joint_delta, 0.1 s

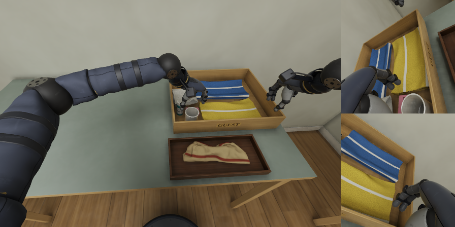R joints 81 80 -76 114 66 -67 45, 518 -387 193, 0 1 -100, 99 -12 0, 40, tips 15 20 124, 24 74 125, 7 75 125, -10 40 66, -21 39 59. L joints 84 15 -86 86 76 -56 9, 555 -91 153, 5 2 -100, -45 89 -1, 82, tips 15 2 124, 24 -95 126, 6 -95 125, -10 -41 66, -21 -39 60. Torso joints 708. Base. Head 0 49. Camera 129 -1 577, 66 0 -75, 0 -100 0

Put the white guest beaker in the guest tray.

R499500500500499501500501t500501500i500500500m500500501r500500500l500499500 L526520504529514480546501t500500500i500500500m500500500l500500499 B500500500
